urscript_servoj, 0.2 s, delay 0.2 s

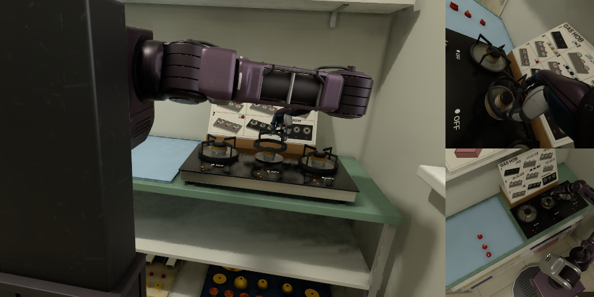R joints 70 78 -75 86 116 -53 -48, 494 -366 162, 8 7 -99, 71 69 10, 25, tips 14 13 105, 14 64 106, 5 38 53, -8 36 47, -18 35 43. Torso joints 714. Base. Camera -439 -309 417, 94 13 -33, 16 -99 6
servoj([1.2259, 1.3639, -1.3029, 1.5071, 2.0305, -0.9214, -0.8341])
rq_move(175)
set_thumb([0.014, 0.013, 0.105])
set_index([0.014, 0.064, 0.106])
set_middle([0.005, 0.038, 0.053])
set_ring([-0.008, 0.036, 0.047])
set_little([-0.018, 0.035, 0.043])
set_torso([0.714])
set_base([0.000, 0.000, 0.0000])

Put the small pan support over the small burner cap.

servoj([1.1711, 1.3470, -1.3094, 1.4783, 2.0562, -0.8724, -0.9003])
rq_move(222)
set_thumb([0.016, 0.038, 0.099])
set_index([0.016, 0.039, 0.098])
set_ring([-0.009, 0.036, 0.047])
